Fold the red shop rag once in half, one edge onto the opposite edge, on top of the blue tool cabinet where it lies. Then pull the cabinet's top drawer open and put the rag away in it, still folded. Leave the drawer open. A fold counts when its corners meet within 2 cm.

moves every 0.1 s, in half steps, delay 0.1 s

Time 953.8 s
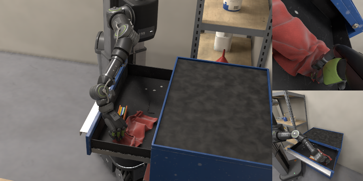C536 R489782555491599493579503439003t517540613i525560612m506559614r488541595l477536570e496704636

hold
hold
Rt503518495i500496499m500496498
Rt505523492
Rt505523491
Rt505523489
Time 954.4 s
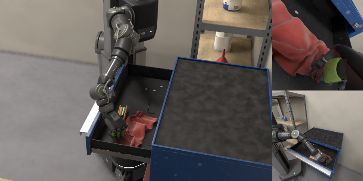C536 R489782555491599493579503439000t518546612i525560612m506558613r488541595l477536570e496704636

Rt505521490
Rt504520490
hold
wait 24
R502494504
R504488504
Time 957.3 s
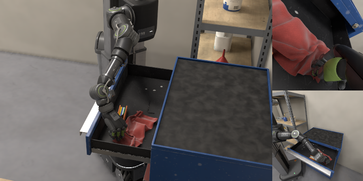C536 R489782555491599493579503439000t518548611i526561612m506559613r488541595l477536570e496704636

R504484504
R504482504
R502482506
R502480504
R502480504
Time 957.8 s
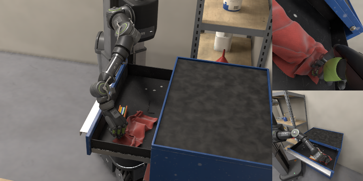C536 R489779556491599493579503439000t518549611i526561613m506559613r488541595l477536570e498701636

R502482504
R502488504
hold
hold
hold
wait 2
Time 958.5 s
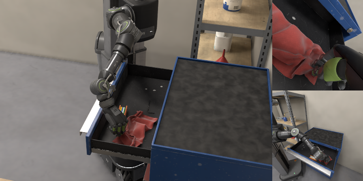C536 R489777556491599494579503439000t518549611i526562613m506559613r488541595l477536570e498700637

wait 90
R508494505498494498500
R514490505496490496500
R518488505496486494500
R518488507496486494500
R518488507496484494500
R518486505496486496500
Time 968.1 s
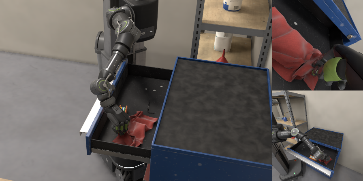C536 R493775557496599490584499446000t518549611i526562613m506559613r488541595l477536570e497699637

R518488505496486496500
R516490505498488496500
R510492505
hold
hold
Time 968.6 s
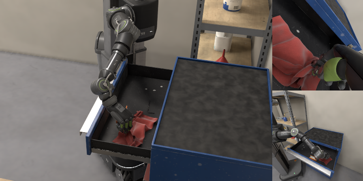C536 R496773557500599489589495454000t518549611i526562613m506559613r488541595l477536570e497699637

hold
R498500498500500502500
R495504492502500506500
R491506489503500508500
R491506489503502508500
R489504489504502506500
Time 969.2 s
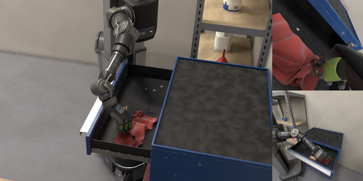C536 R495774555496599490589499454000t518549611i526562613m506559613r488541595l477536570e495702636

R489506491502502506500
R488506493
R488508495
R486506493
R486508495
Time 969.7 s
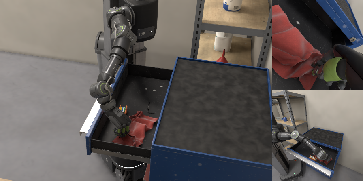C536 R492776553492599492588503453000t518549611i526562613m506559613r488541595l477536570e492706635

R488508495
R490508495
R492508497
R492508497
R492508497
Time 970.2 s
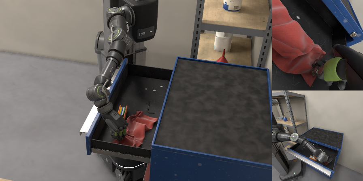C536 R489778551493599492588503454000t518549611i526562613m506559613r488541595l477536570e488710634

R492508497
R496508498
R500508500
R504508500
R506508500
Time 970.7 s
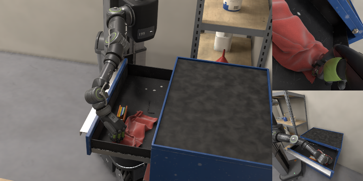C536 R488781550493599492588503453000t518549611i526562613m506559613r488541595l477536570e485713634

hold
hold
hold
R502498502502500502500
R502500502504500506500
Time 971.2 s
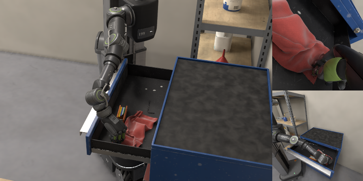C536 R489782550492599492588503453000t518549611i526562613m506559613r488541595l477536570e484714634

hold
hold
hold
Rt499490501
Rt501486502
Rt501484503
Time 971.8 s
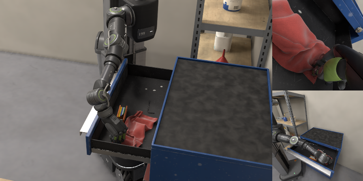C536 R489782550490599493588506453000t518546611i526560612m506558613r488541595l477536570e484715634

Rt499480503
Rt498478502
Rt497479501
Rt498483500
hold
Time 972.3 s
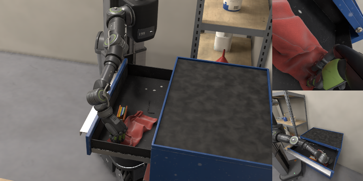C536 R489782550490599493588506453020t516519615i525556611m506555612r488541595l477536570e484715634

Rt500495499
Rt500499499
Rt501501499
hold
hold
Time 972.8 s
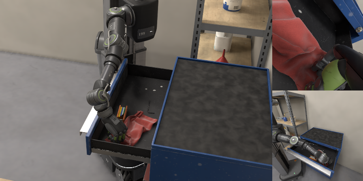C536 R488782550490599493588506453025t516514613i525556611m506555612r488541595l477536570e484715634

Rt500501500
hold
R502496502
R502490502
R500486504
R500482504
R500482504
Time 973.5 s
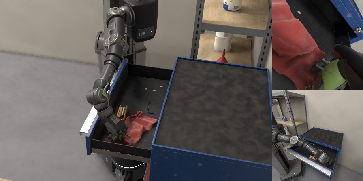C536 R488781550490599493588506453025t516515613i525556611m506555612r488541595l477536570e485714634

R502474502
R500466504
R500456504
R498448506500502500500
R493444512498506500500
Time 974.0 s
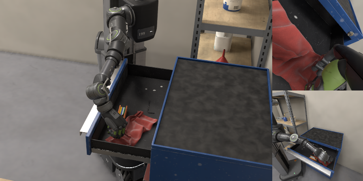C536 R488772550490599493588506453025t516515613i525556611m506555612r488541595l477536570e487708634

R485446517498510500500
R476448526496516498500
R470452530496520498500
R468452534494522498500
R470454532494520498500
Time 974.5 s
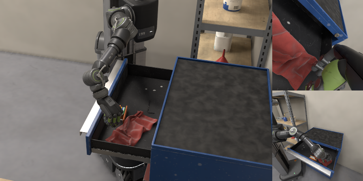C536 R482761555491599491581502442025t516515613i525556611m506555612r488541595l477536570e495693638

R474460530496518498500
R480472523498514500500
R489486513
R496494504500502500500
hold
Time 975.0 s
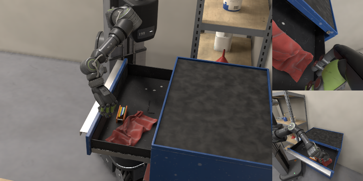C536 R478755559491599490575500434025t516515613i525556611m506555612r488541595l477536570e498687641

hold
R502498504
R502498504e482482505
Re463464509
Re447456510
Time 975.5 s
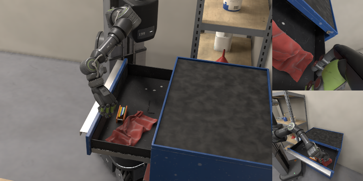C536 R478755559491599490575500434025t516515613i525556611m506555612r488541595l477536570e495684641

Re443460510
Re441466510
Re439472512
Re439480512
Re439486512
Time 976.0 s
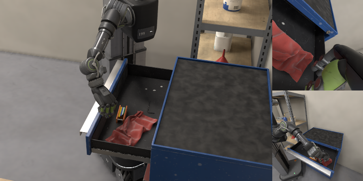C536 R478755559491599490575500434025t516515613i525556611m506555612r488541595l477536570e481676644

Re441492510
R504496506498504500500e451490513
R509498515498510498500e471482518
R516498529496518496500
R521498542494526494500
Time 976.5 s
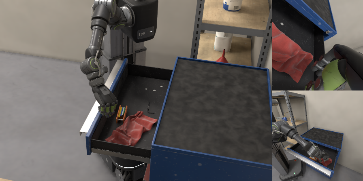C536 R480755561492599489571498430025t516515613i525556611m506555612r488541595l477536570e472672648

R524496552493534491500
R526496556493538491500
R528498556495538492500
R528500556495538492500
R528502556497536492500e437494540
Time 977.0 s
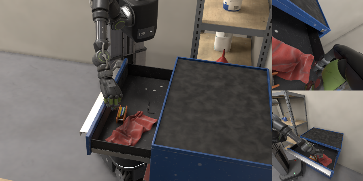C536 R486755573495599485546489412025t516515613i525556611m506555612r488541595l477536570e465662660

R525502550496532494500e462494529
R523502540494528494500e501486520
R527502538492528493500e523482514
R531506544492534493500
R531508548492538493500
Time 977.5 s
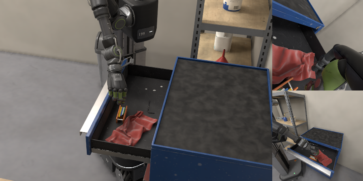C536 R492756584496598481521482404025t516515613i525556611m506555612r488541595l477536570e462660665

R530512552492540495500
R531514550492538495500
R531516550492538497500e537500485
R533518548492538495500e544504477
R533518550492538495500
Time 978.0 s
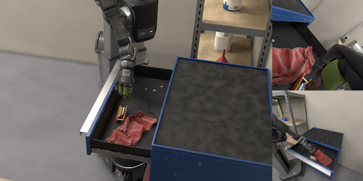C536 R499759596493597476488475404025t516515613i525556611m506555612r488541595l477536570e470659663

R531518546492536497500
R525518538492532497500
R522524530494524498500
R520532525
R517538521500504500500
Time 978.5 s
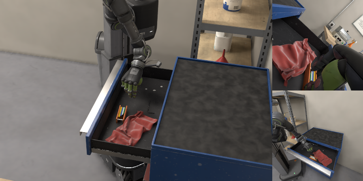C536 R505765605489596473465471411025t516515613i525556611m506555612r488541595l477536570e481663656

R515538517
R511530513
hold
hold
R500498502
